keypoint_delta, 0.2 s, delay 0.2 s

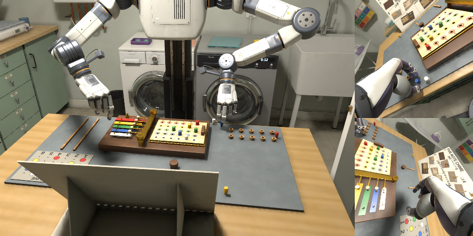R -259 468 895, 1 100 0, 78 0 -63, 30, tips 15 16 124, 15 77 125, 6 44 74, -10 40 66, -22 39 59. L 170 591 1078, 0 100 0, 14 0 99, 24, tips 15 -27 124, 24 -66 126, 7 -67 125, -10 -40 66, -21 -39 60. Base. Camera 1490, -1 48 88, 100 2 0

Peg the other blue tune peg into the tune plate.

R500500500503499498496499503t500500500i500500500m500500499r500500500l500500500 L500513499t500500500i500499500m500499500r500500499l500500500 B500500500
